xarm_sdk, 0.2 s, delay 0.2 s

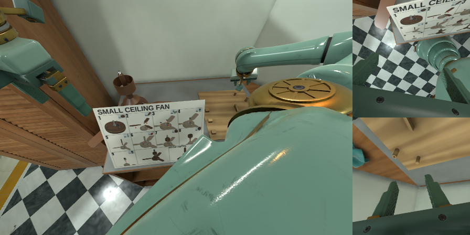R 216 -679 983, -2 -55 -83, 84 44 -32, 48. L 404 -4 1208, 0 0 -100, -89 -46 0, 110. Base. Head -46 54. Camera 106 -53 1396, 40 -42 -81, -72 -70 0
right.set_servo_cartesian([216.3, -678.7, 982.8, -159.3, 27.1, 127.5])
right.set_gripper_position(368)
left.set_servo_cartesian([404.2, -3.9, 1207.7, -180.0, 0.0, -62.9])
left.set_gripper_position(850)
base.move(0.0, 0.0, 0.0)
head.move(-45.8, 54.5)

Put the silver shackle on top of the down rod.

right.set_servo_cartesian([161.4, -682.2, 969.9, -170.5, 20.4, 98.2])
left.set_servo_cartesian([404.0, -3.8, 1208.0, -180.0, 0.0, -62.9])
